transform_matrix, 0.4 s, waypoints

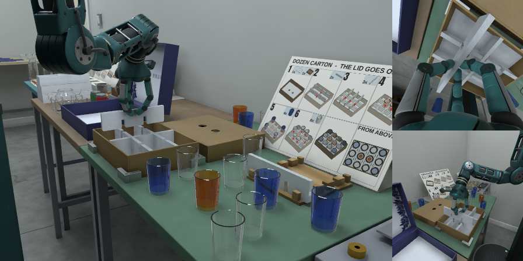R 374 177 122, 3 8 -100, -23 -97 -8, 11, tips 0 -16 152, 11 6 150, -10 6 151. Base. Camera -238 -671 363, 69 67 -28, 70 -72 0
matrix: 0.973 -0.231 0.031 0.374 -0.233 -0.969 0.080 0.177 0.011 -0.085 -0.996 0.122; gripper: 0.011; thumb: 0.000 -0.016 0.152; index: 0.011 0.006 0.150; middle: -0.010 0.006 0.151
base: 0.000 0.000 0.000

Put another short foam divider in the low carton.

matrix: 0.974 -0.223 0.030 0.370 -0.224 -0.971 0.081 0.164 0.011 -0.085 -0.996 0.122; gripper: 0.000; thumb: 0.000 -0.006 0.147; index: 0.011 0.000 0.149; middle: -0.009 -0.001 0.149
base: 0.000 0.000 0.001
